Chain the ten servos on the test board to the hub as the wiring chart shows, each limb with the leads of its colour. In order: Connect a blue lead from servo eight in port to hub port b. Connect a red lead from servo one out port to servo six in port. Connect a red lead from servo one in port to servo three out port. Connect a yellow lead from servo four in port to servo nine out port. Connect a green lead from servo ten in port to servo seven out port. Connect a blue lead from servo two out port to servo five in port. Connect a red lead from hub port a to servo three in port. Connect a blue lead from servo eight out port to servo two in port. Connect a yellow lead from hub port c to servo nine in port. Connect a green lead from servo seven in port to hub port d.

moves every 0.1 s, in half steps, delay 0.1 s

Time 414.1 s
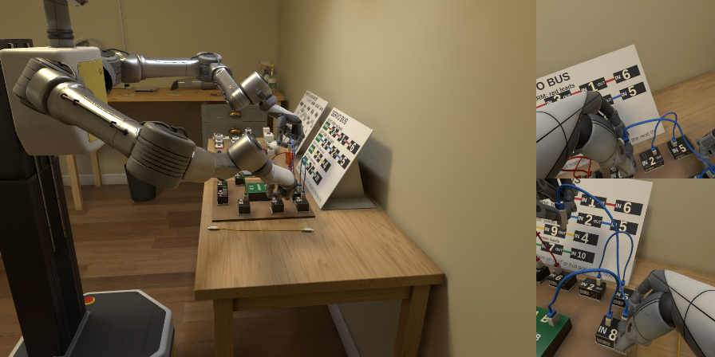C520 R512615521495590543600502508000t518540622i519563624m507548568r489546560e452550418 L521584555505595470402499482000t518461622i519438623m507451568r489453560e441526638

R498516498 Lt503474487
R498510498500504498500 Lt503474487
R498510498 Lt503473487
R498512500 Lt504473487
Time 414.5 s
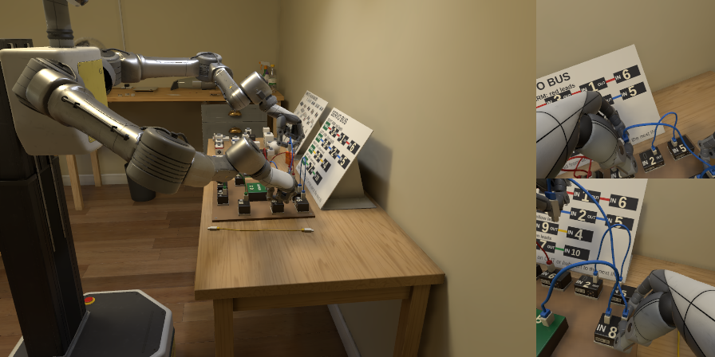C520 R512617521498591542600502503000t518541622i519563624m507548568r489546560e452553419 L521584555505595470402499482000t518461622i519438623m507451568r489453560e441526638

R498512500 Lt504473487
R498514500 Lt504474487
R498516500 Lt504474487
R498516500 Lt504474487
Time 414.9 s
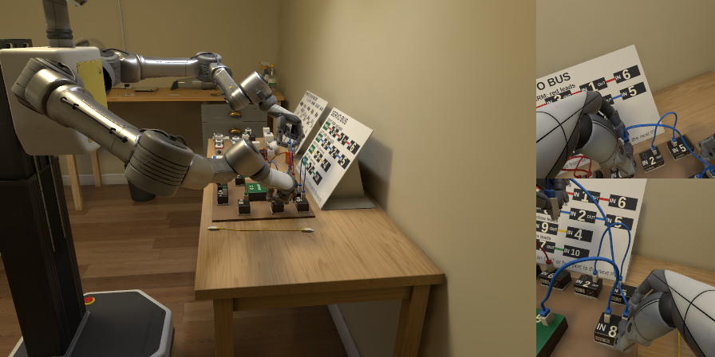C520 R512618521498590543600501502000t518540621i519563623m507548568r489546560e451555419 L520584555505595470402499482000t518461622i519438623m507451568r489453560e441526638

Lt504473487
R500516500 Lt504473487i505524485
Lt504473487
R498518500t507526488i505478488 Lt504474487
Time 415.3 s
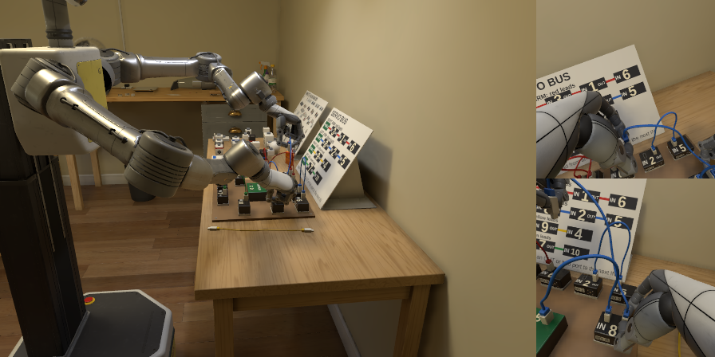C520 R512618521498590543600501502000t518540621i519562622m507548568r489546560e451555419 L520584555505595470402499482000t518461622i519438623m507451568r489453560e441526638

Lt503474487
Lt503474487
R498514500t503526488i505476485 Lt503473487
Rt503526488 Lt503473487
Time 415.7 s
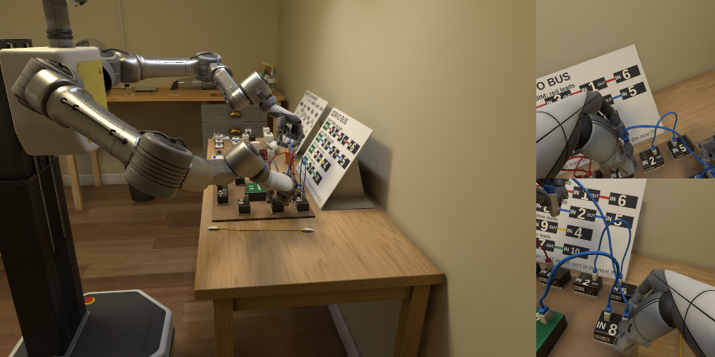C520 R512619521498590543600501502000t518540621i519562622m507548568r489546560e451555419 L521584555505595470402499482000t518461622i519438623m507451568r489453560e441526638

R498516500t503526489 Lt503473487
Rt503526489 Lt503474487
Rt503526489 Lt503474487
Rt503526489 Lt503473487
R498514500t503526489 Lt503473487
R498506500t503526489 Lt503474487
R498500500t502524490i504478487 Lt503474487
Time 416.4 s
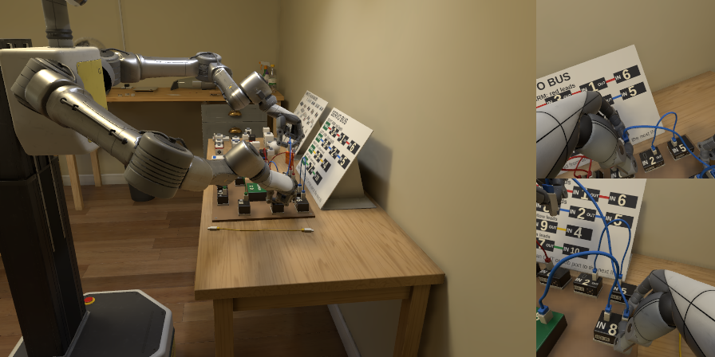C520 R512619521498590543600501502000t518540621i519562622m507548568r489546560e451556419 L520584555505595470402499482000t518461622i519438623m507451568r489453560e441526638

R498498500t502518493i503483491 Lt503473487
Rt501512496i502489495 Lt503473487
R498498500t500504498i501496498 Lt503474487
R498496498t500500499i500499500 Lt503474487
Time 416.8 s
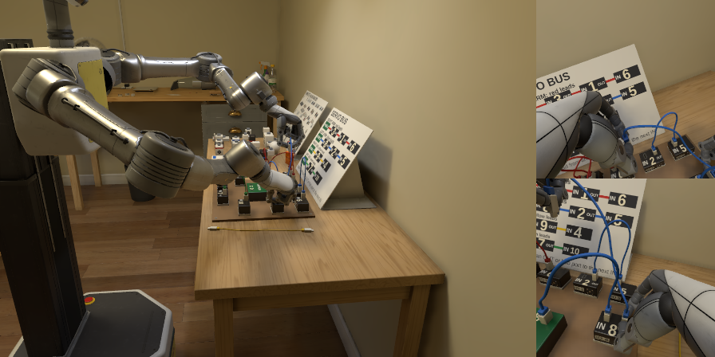C520 R512619521498591542600501502000t518539621i519563623m507548568r489546560e451555419 L521584555505595470402499481000t518461622i519438623m507451568r489453560e441526638

R499488492i500499500 Lt503474487
R500478486t500501500 L498498500t503473487
R501462476t500501500i500499499 L500498498t503473487
R502448468t500499500i500502499 L503496496t503474487
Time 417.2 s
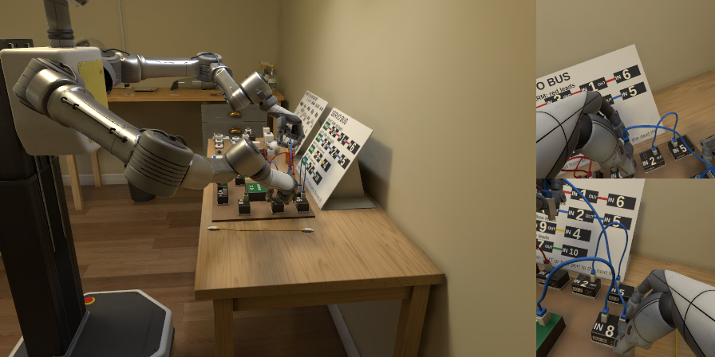C520 R513617519498591542600501502002t518538621i519564624m507548568r489546560e451554418 L521584555505595470402499481000t518461622i519438623m507451568r489453560e441526638

R505432460t499494500i499507500m500499502r500499502e496438471 L509496495t503474487
R506420456t499493500m500499506r500499506e492426467 L517496492t503473487
R506408450i499505501m500498508r500497507e489416464 L524498489t503473487
R505406446t499497501m500499508r500498507e483418463 L526502489t503473487
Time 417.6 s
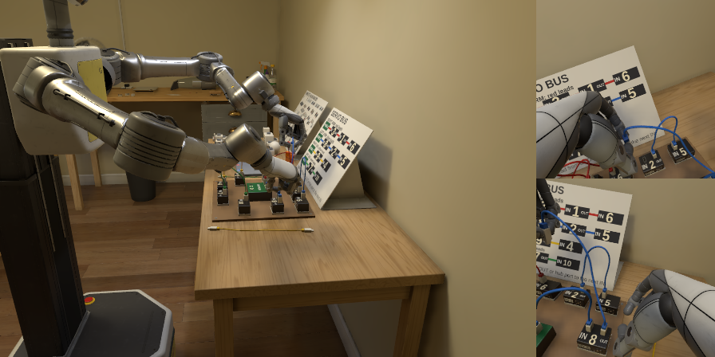C520 R514604512498590543600501502009t517533621i519569623m507547571r489545563e449542411 L523583554505595470402499482000t518461622i519438623m507451568r489453560e442525637

R506410442m500500506r500499505e475424462 L523518491500500500500t503474487
R506420438 L519538492t503474487
R507434434 L511566495t503474487
R509450435r500500501 L504588499t503473487
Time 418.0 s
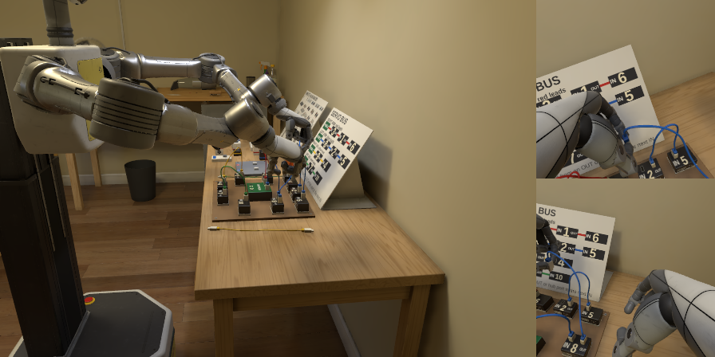C520 R515587500498590543600501502012t516531622i518571624m507547579r489543570e443526402 L528587551504595470402498482000t518461622i519438623m507451568r489453560e445527632

R507464444 L500590500t503473487
R504474456 L498586502t503473487e500558486
R501484474m500500501 L496570501t503474487
R500492488 L498552502t503474487
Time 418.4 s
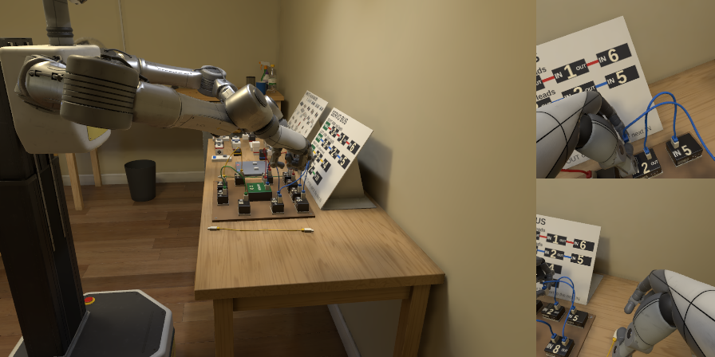C520 R517579488498590543600501502012t516531622i518571624m507547579r489543571e437519396 L529605551504595470402498482000t518461622i519438623m507451568r489453560e445539629

L498530502t503474487
L498518502t503473487
L496508501t503473487
Lt503474487
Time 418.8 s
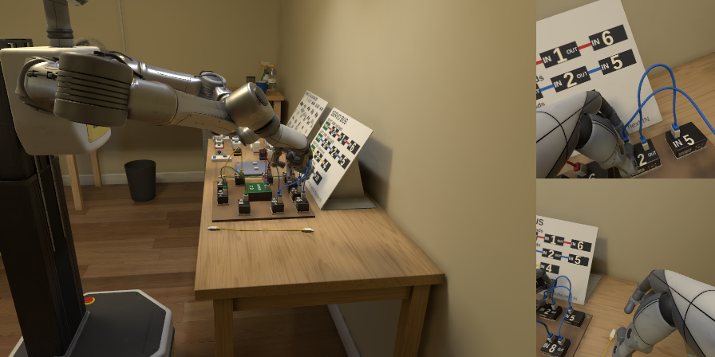C520 R517578486498590543600501502012t516531622i518571624m507547580r489543571e436518396 L529613551504595470402498482000t518461622i519438623m507451568r489453560e445545628

L498498502t503474487
Lt503473487
L498498502t503473487
L496506503500498500500t503473487
L491512505t503474487
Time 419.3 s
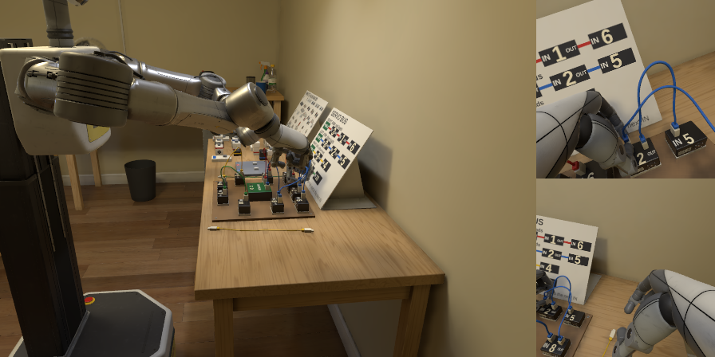C520 R517578486498590543600501502012t516531622i518571624m507547580r489543571e436518396 L529614551504595470402499482000t518461622i519438623m507451568r489453560e444545628

L493516505500498502500t503474487
L496514503t503473487
L498514502t503474487
R498498502 L498516502t503474487
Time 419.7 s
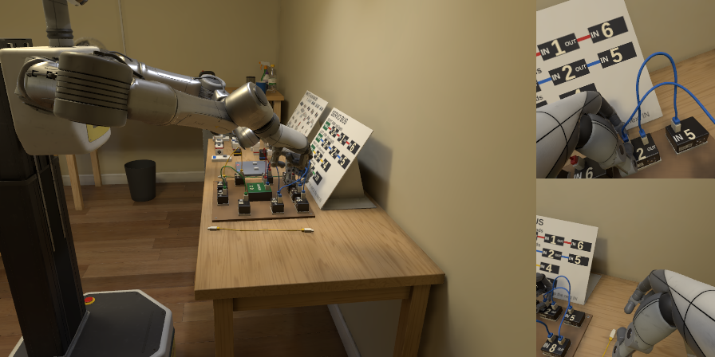C520 R517578486498590543600501502012t516531622i518571624m507547580r489543571e436518396 L528616551504595470402498480000t518461622i519438623m507451568r489453560e444547628

L498516502500500500500t503474487
L496518501t503474488
Lt503474488
L496516501t503474488
